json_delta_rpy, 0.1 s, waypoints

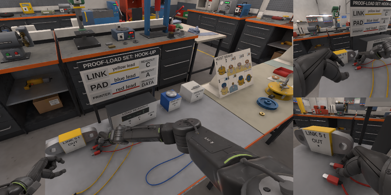R 619 -22 862, 2 62 -79, 100 -4 0, 2, tips 13 27 105, 14 47 105, 5 36 60, -8 33 54, -18 33 49. L 500 106 988, 13 -62 -77, -99 0 -17, 11, tips 13 -22 104, 13 -56 105, 5 -36 63, -8 -33 56, -18 -33 50. Base. Head -29 38. Camera 130 -41 1509, 69 -38 -62, -49 -87 0

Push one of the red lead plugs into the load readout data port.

{"right": {"position": {"x": -5.3, "y": -0.3, "z": 11.4}, "rotation": {"roll": -0.3, "pitch": 0.2, "yaw": 0.2}, "grip": 0.00, "thumb": {"thumb_x": 0.0, "thumb_y": 5.6, "thumb_z": -1.5}, "index": {"index_x": 0.3, "index_y": -4.8, "index_z": -1.4}, "middle": {"middle_x": 0.0, "middle_y": 0.0, "middle_z": -2.9}, "ring": {"ring_x": 0.0, "ring_y": 0.1, "ring_z": -1.7}, "little": {"little_x": 0.0, "little_y": 0.0, "little_z": -1.9}}, "left": {"position": {"x": 0.4, "y": -0.3, "z": -0.1}, "grip": 0.13, "index": {"index_x": 0.4, "index_y": 0.1, "index_z": -0.4}, "middle": {"middle_x": -0.1, "middle_y": 0.0, "middle_z": 0.1}, "ring": {"ring_x": -0.1, "ring_y": -0.1, "ring_z": 0.0}, "little": {"little_x": 0.3, "little_y": 0.0, "little_z": 0.5}}, "base": {"forward": -0.1, "left": 0.0, "turn_left": 0.0}}
